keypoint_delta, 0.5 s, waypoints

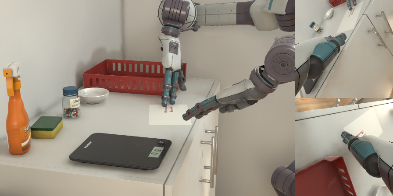R 39 408 1493, -41 83 38, 13 47 -87, 35, tips 73 128 92, 38 175 122, 7 190 125. L 194 416 988, -16 98 -10, 67 3 -74, 35, tips 72 -128 92, 38 -177 120, 6 -190 126. Camera 1259, 0 30 95, 100 1 0

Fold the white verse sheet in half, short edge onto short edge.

R469512467492530438520511448t500500500i501502497m499499501 L500500500t500500500i500500500
